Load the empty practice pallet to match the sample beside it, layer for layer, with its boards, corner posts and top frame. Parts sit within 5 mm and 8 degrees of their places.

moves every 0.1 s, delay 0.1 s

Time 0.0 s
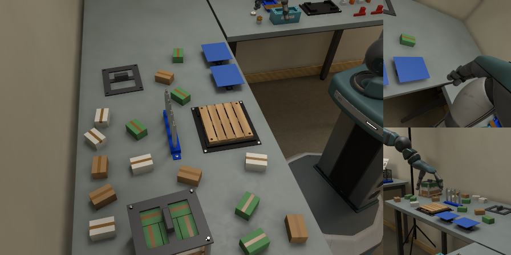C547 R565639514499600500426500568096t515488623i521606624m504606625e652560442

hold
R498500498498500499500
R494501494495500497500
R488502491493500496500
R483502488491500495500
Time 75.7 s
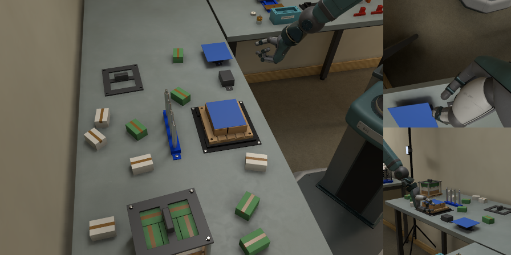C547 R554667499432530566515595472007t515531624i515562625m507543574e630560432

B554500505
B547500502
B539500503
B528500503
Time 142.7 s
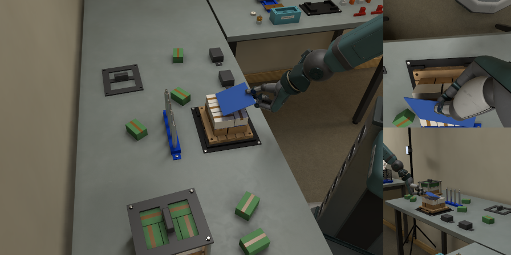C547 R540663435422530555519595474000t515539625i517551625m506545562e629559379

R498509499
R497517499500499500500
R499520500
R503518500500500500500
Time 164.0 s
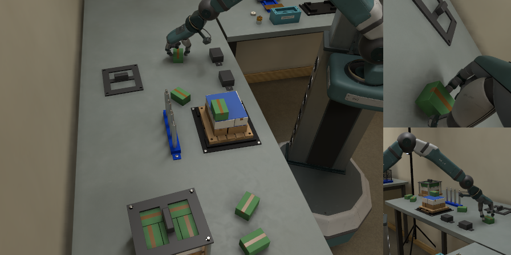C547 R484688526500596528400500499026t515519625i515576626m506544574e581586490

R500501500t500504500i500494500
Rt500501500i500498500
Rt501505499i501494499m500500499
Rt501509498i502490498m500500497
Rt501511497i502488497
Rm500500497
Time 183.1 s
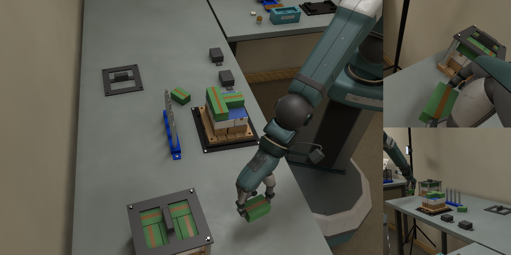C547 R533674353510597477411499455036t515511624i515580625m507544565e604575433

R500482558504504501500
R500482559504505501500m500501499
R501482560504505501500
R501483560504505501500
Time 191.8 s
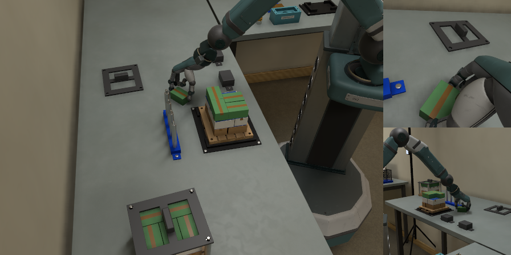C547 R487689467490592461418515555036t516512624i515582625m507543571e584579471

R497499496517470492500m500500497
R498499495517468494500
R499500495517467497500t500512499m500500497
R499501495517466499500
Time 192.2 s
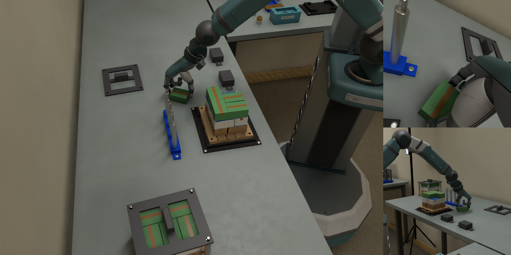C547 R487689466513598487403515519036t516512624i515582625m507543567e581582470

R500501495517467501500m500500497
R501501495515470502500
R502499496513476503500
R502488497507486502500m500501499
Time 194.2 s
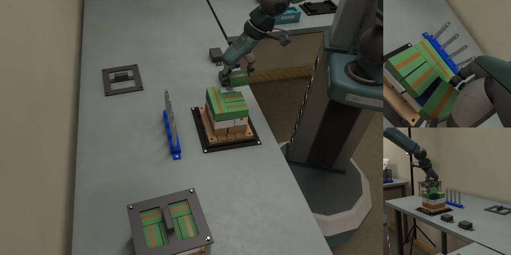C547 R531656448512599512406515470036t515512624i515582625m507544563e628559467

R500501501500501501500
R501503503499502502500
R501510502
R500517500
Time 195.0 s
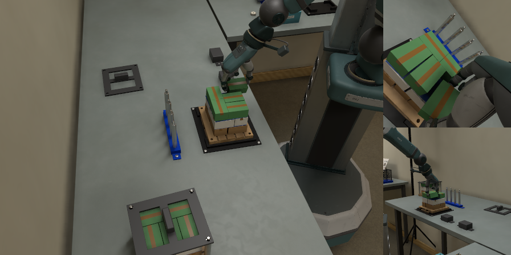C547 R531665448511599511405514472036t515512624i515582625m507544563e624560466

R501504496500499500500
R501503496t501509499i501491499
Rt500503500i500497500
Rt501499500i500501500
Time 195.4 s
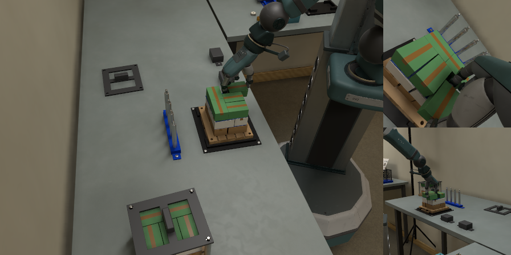C547 R531667446510599511405513471037t515512624i515582625m507544563e623560466

Rt501497500i500503500
Rt500496500i500504500
Rt500497500
Rm500499503
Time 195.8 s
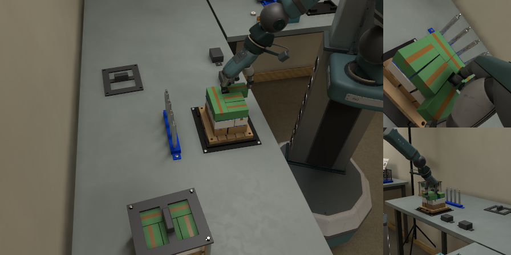C547 R531667446511599511405513471042t515508624i515586625m507544563e623560466

Rm500499506
hold
hold
R502496499498500509500
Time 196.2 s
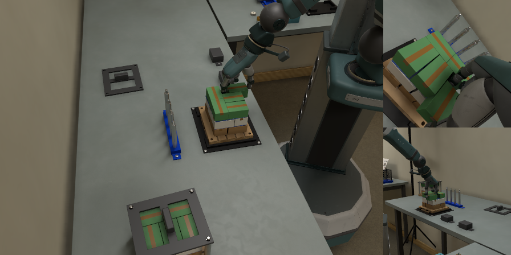C547 R531667446511599511405513471043t515507624i515586625m507543568e623560466

R504492498496500519500
R507491499495500522500m500500502
R506493499496500521500m500500504
R502496499497500513500m500500504
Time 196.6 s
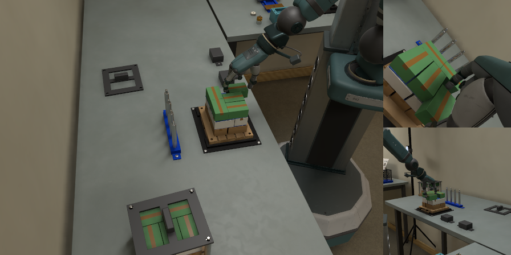C547 R532664445484599505405487471043t515507624i515587625m507543570e631558467

R498498498
R491500498m500500502
R487501498
R486500497
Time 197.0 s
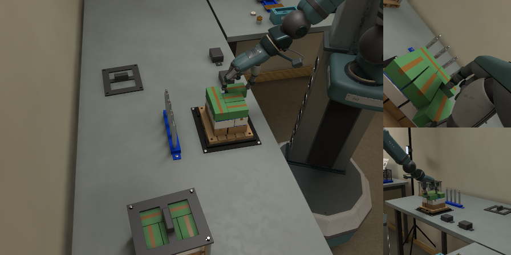C547 R530663445477597504407479471043t515507624i515587625m507543574e633558467

R488500497
hold
R498500500
hold
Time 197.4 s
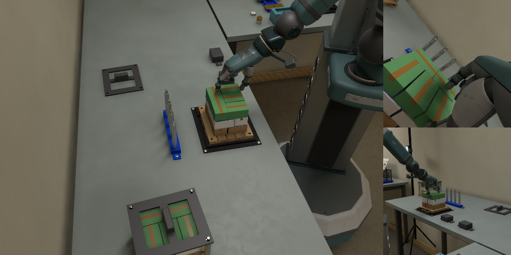C547 R526663444477597504407479471044t515507624i515587625m507543574e628559466

hold
R502497500
R503492500t500506500i500494500
R500483499t500512500i500488500
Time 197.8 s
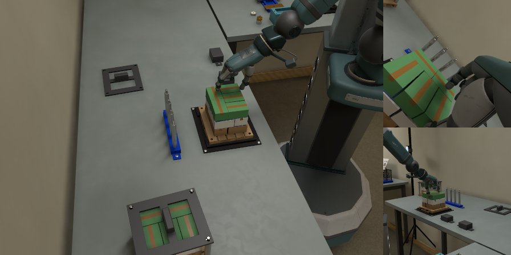C547 R526662444477597503407479471043t515507624i515587625m507543574e629559467

R494477495500499499500t500512500i500488500
R480481484500498497500t500510500i500488500
R466490472499497495500t500509500i500495500
R457497464499497493500t500503500i500495500
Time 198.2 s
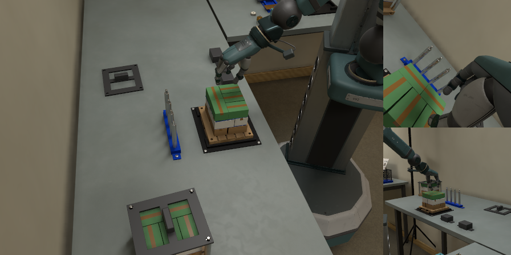C547 R520654439480598503407482469022t515520624i515571625m507543574e630559467

R454499462500497493500i500495499
R453499461500497494500t500502500i500498500
R453500460500498494500t500503499i500497499
R454501460500498494500t500503500i500501500
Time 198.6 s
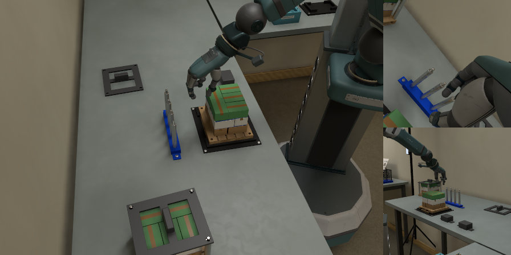C547 R500653423491600502407492465017t515523624i515568625m507543574e610564460

R457504463500499494500t500503500i500497500
R470513474t500506499i500493499m500500497
R484519486499500499500t500501500i500499500m499500500
R495513494t500498501i500504501
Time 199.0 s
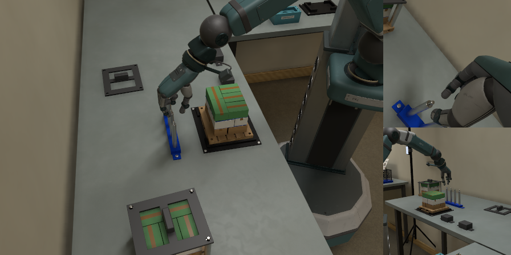C547 R485657410499600502407500463010t516529624i515563624m507543573e591575452

R499505498
Rt500498500
hold
R500501500
R500508500
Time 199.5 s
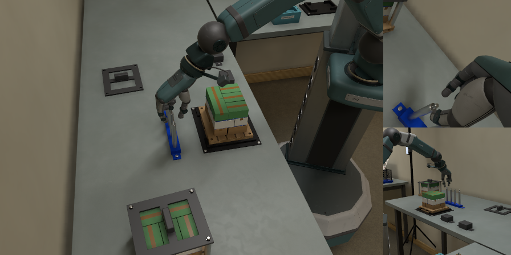C547 R484660409499600502407499464015t515526624i516568626m506543574e589577450

R500515501i500499499
R500516501t500504500i500495499m500500499
R500512500i500495500m501500500
R500507500t500504500
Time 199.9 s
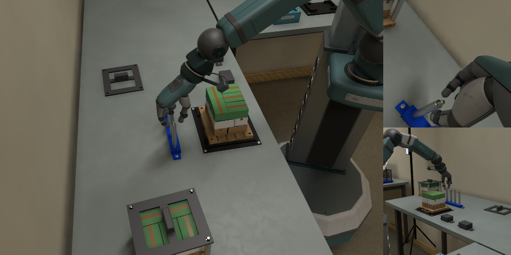C547 R484665410499600502407499464014t515526624i516566625m506543574e587579450

R500504500t500501500i500499500m500500501
Rt500504499i500497499m499500500
Rt500502500i500499500
Rt500502500i500497500
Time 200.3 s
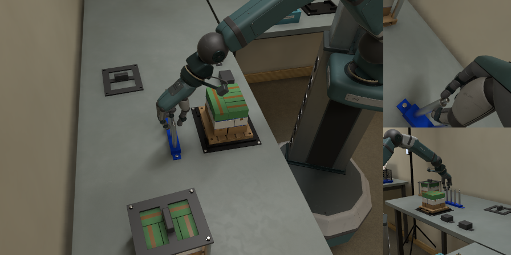C547 R484667409499600502407499464007t516531624i516562625m506543574e587579450

Rt500502501
Rt500503500i500496500
Rt499504500i500496500
Rt500501500i499500500
Rt500504499i500496499
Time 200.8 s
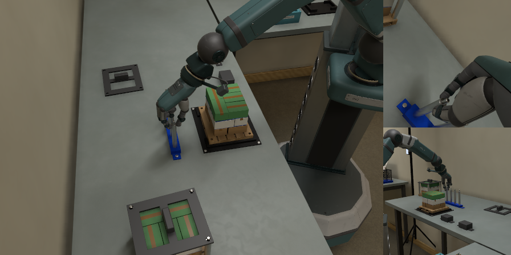C547 R484667409499600502407499464003t515533625i516559626m506543574e587579450

Rt501508497i501492497m501500497
Rt501510496i502490496
Rt501510497m500500497
Rt501511497i502491497m500500497
R500498500m500500497
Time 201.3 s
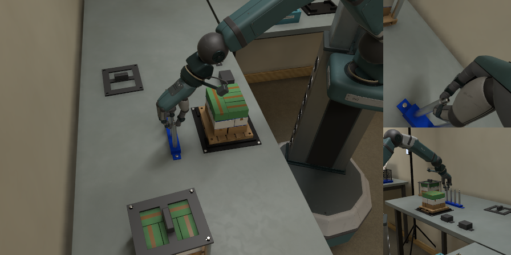C547 R484667409499600502407499464002t515534624i516558625m506543571e587579450

R500494500m500500497
R500489500
R501484500i501490497m500500497
R504478500
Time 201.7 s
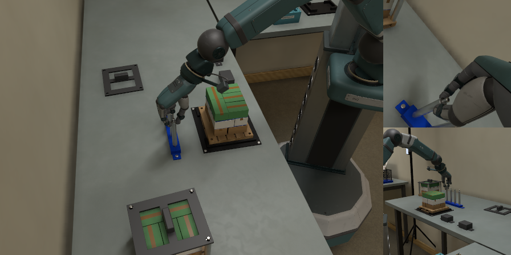C547 R484664410499600502407499464001t516535624i517559625m506543567e587579450

R511471502500499500500t501509497m500500497
R525465505
R538460507500499499500
R544457508501498499500m500501499
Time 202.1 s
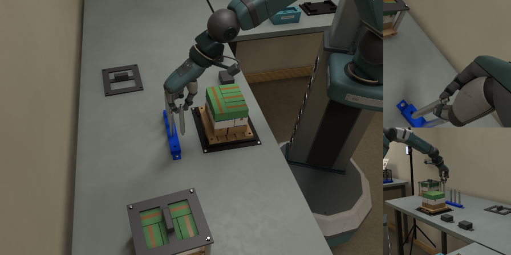C547 R492650411498600501407499463001t516535624i516559625m506544564e595572452

R546459508501498499500
R551468509500498499500
R556477509500497500500
R560488510501497499500
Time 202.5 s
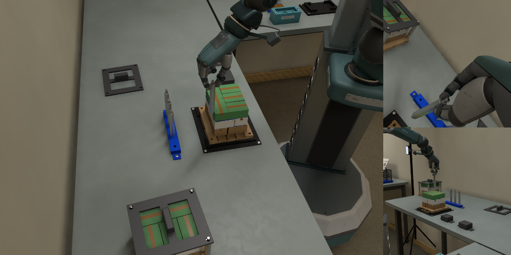C547 R513635415498600502408499460002t516535624i516559625m507545563e616562459

R559499510501497499500
R551516508501497499500
R541532506500497499500
R524543503
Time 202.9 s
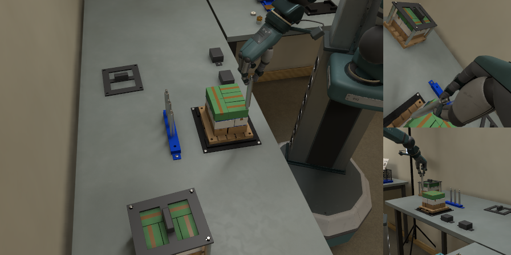C547 R537637419497600502410499455002t516535624i516559625m507545563e637558468

R509546500
R502541499
R501532500
R500521501
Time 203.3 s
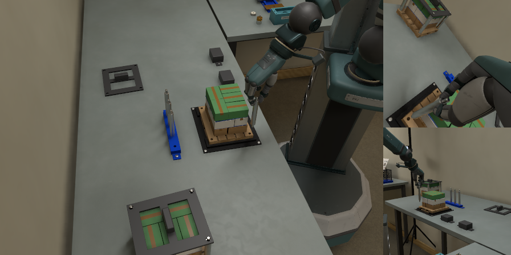C547 R541656419498600502411499455002t516535624i516559625m507545563e636558467

R498512502
R498505501500500500500
hold
R500500500
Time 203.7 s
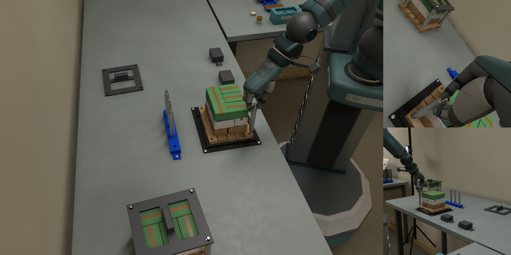C547 R541661420498600502411500455002t516535624i516559625m507545563e632558465

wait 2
R499500500
R498500499
R497501499
hold
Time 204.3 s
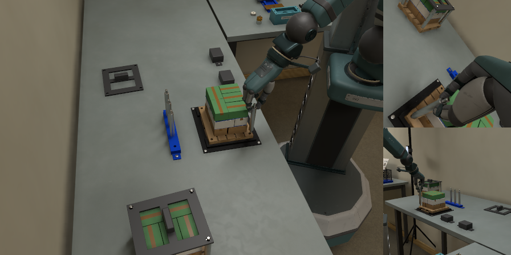C547 R540661420498600502411500455002t516535624i516559625m507545563e631558465

R500501500
R500501500
R500502500
R500502500
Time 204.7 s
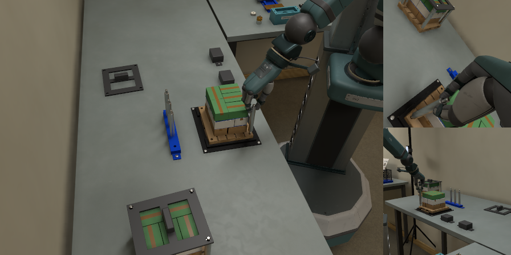C547 R540661419498600502411500455002t516535624i516559625m507545563e631559465

R500502501
R500502500
R500502500
R500502500
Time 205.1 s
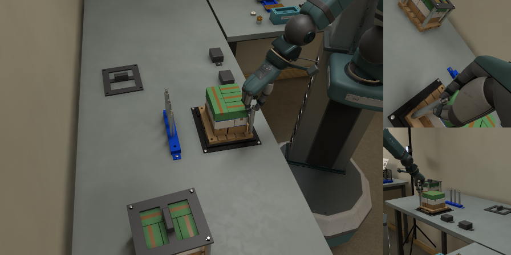C547 R540662420498600502411500455002t516535624i516559625m507545563e630559464

R500502501
R500503500
R500504500
R500504500
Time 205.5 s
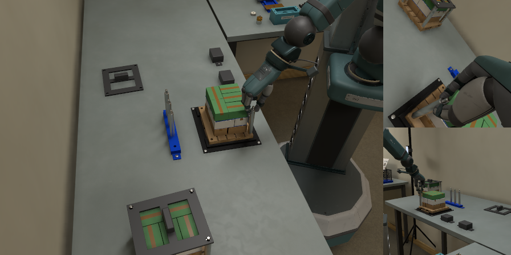C547 R540663420498600502411500455002t516535624i516559625m507545563e629559464

R500503500t501505499i500495498
R500501500500500500500t499500500i500499500
Rt500498500i500502500
Rt500496500i500504500
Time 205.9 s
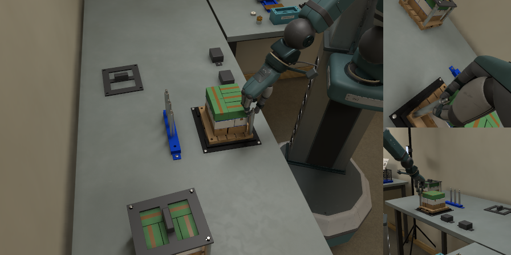C547 R540665420498600502411500455004t515534624i516560625m507545563e629559464

Rt500496500i500504500
Ri500504500m500500501
Rm500500502
Rt500499500i499501500m500499507
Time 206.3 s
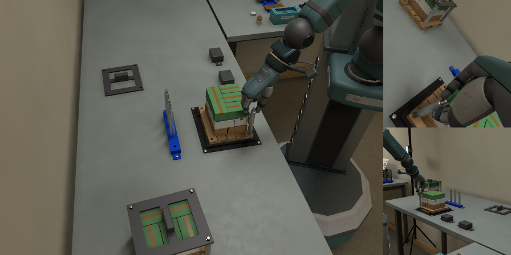C547 R540665420498600502411500455009t515530624i516564625m507545563e629559464

Ri499501500m500499505
hold
Rt500499500m500500502
hold
Rm500500502
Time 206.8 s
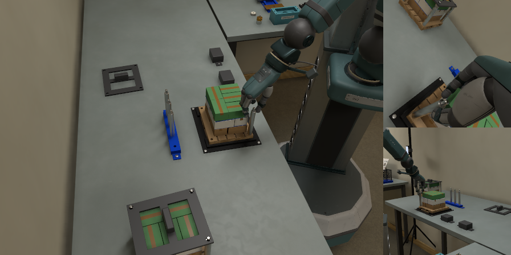C547 R540665420498600502411500455011t515529624i515566625m507543570e629559464

R500493500t500497500i500503500m500500502
R500482500m500500502
R494472503500502500500i500502500m500500502
R483466506499505500500m500500502
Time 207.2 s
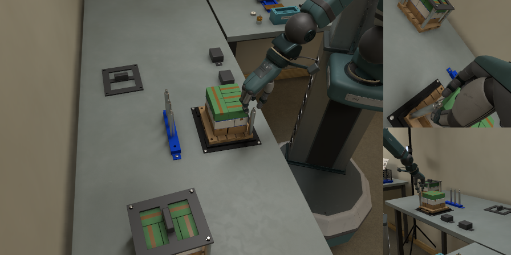C547 R539659420498600502411500455015t515526624i515568625m507543572e631559465

R467472512498509499500
R449486519497513499500
R438496523496515499500
R436499525496516499500
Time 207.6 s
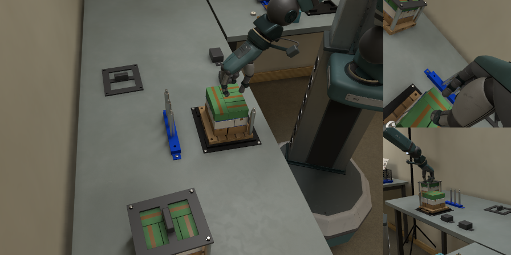C547 R522650425500600499405499470015t515526624i515568625m507543574e627559464

R436499527496515499500
R435500527496514500500
R436504527496513501500
R439509526496512501500
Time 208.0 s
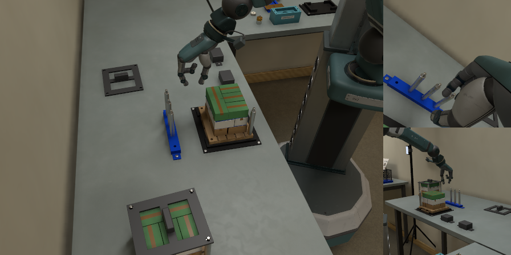C547 R495650436501600492400501491015t515526624i515568625m507543574e606565462

R452516521497510501500
R473526513498505501500
R491524506
R498512503
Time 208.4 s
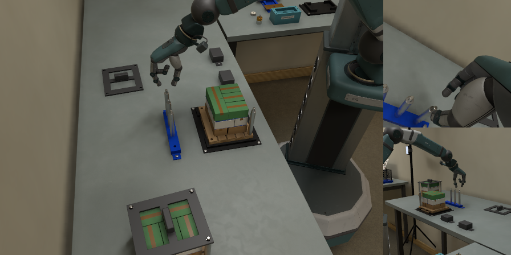C547 R478659443500599488400501503015t515526624i515568625m507543574e589575462

R500503502500500501500
hold
R500500500
R500504500
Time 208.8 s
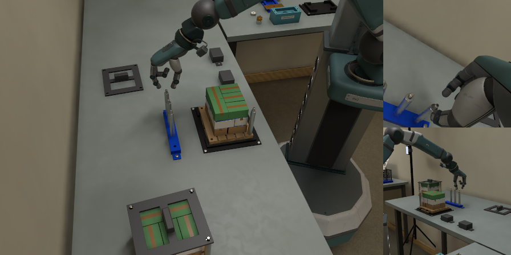C547 R478660443500599488400500503015t515526624i515568625m507543574e588575462

R500512500
R500516500t500502500i500498500
R500514500t501506499i501494499m500500499
R500510500t500504500i500495500m499500501
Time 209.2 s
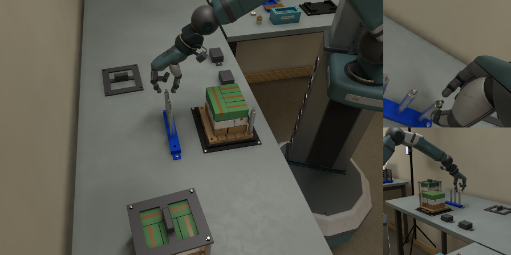C547 R478665443500599488400500503014t515527624i515567625m507543574e587576462

R500506500t500503500i500496500
Rt500500501i499500500
Rt500503500i500497499m500501499
Rt500503500i500496500m500501500
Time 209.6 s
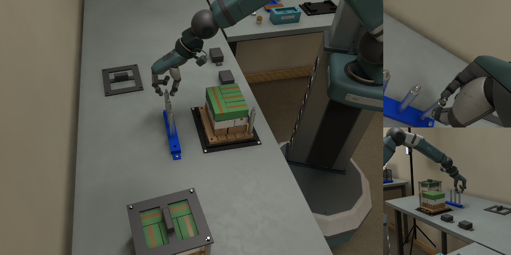C547 R478667443500599488400500503008t515530624i515563625m506543574e586577462

Rt500504500
Rt500504500i500497500
Rt500502500i501496500
Rt500502499i501497499
Rt500506498i501493498m500500497
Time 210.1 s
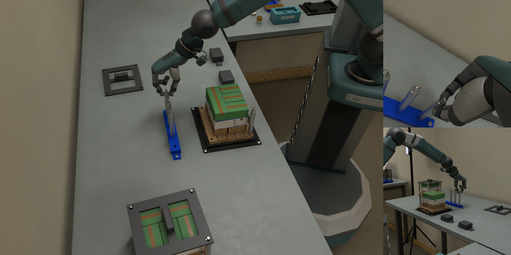C547 R478667443499599488400500503003t515533625i516559626m506544574e586577462

Rt501510496i501491496
Rt501510497i501491497m500500497
Rt501510497i501491497m500500497
Rm500500497
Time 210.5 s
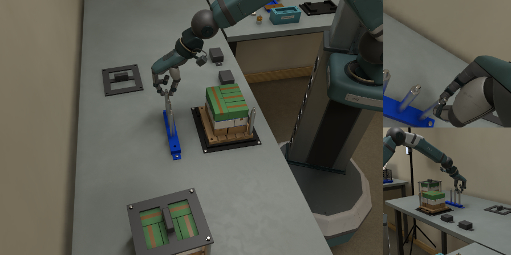C547 R478667443500599488400500503002t515534624i516558625m506544572e586577462

Rm500500497
Rm500500497
R500498500
R500495500m500500497
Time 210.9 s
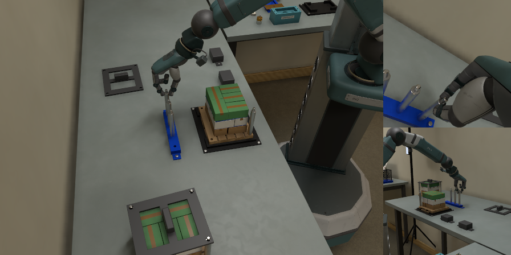C547 R478667443500599488400500503002t515534624i516558625m506545567e586577462

R501490500
R502485500m500500497
R505477501
R512471502
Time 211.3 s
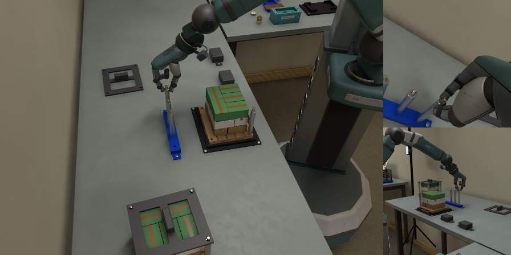C547 R478662443499599488400500503002t515534624i516558625m506545564e588576462

R525464506
R537458508500501500500
R544455510
R548458511
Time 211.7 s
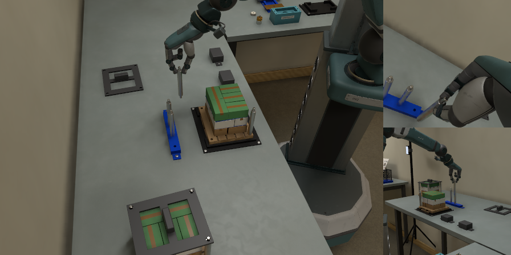C547 R490645446498599488400499504002t515534624i516558625m506545564e601567464

R552468511500501499500
R557480512
R561491513501501499500
R560501514
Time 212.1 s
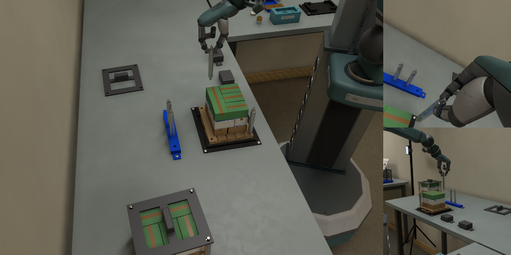C547 R514633451498599488400498505002t515534624i516558625m506545564e626559467

R548518511
R534533507500501498500
R518542503
R508542501
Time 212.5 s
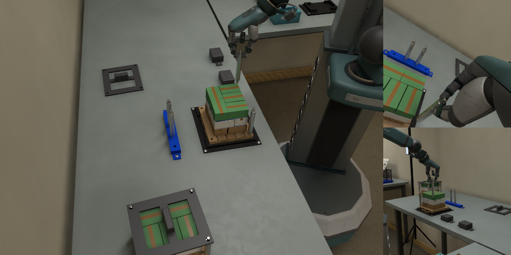C547 R533643455499599489400499506002t515534624i516558625m506545564e644558469

R503539500
R501532500
R499521499
R499512498
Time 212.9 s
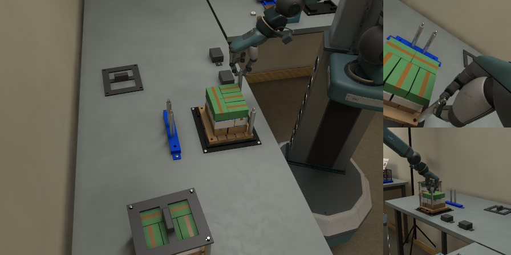C547 R534658455499599489400500506002t515534624i516558625m506545564e638558469

R499506498
hold
R500500500
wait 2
R499500500
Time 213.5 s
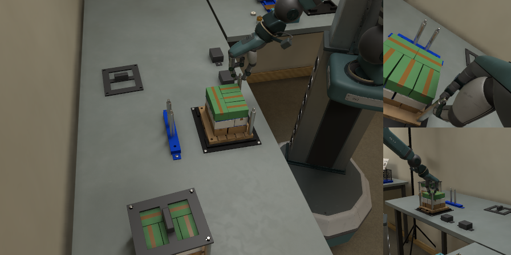C547 R534661454499599489400500506002t515534624i516558625m506545564e635558468

R498501501
R498502501
R500502500
R500502500
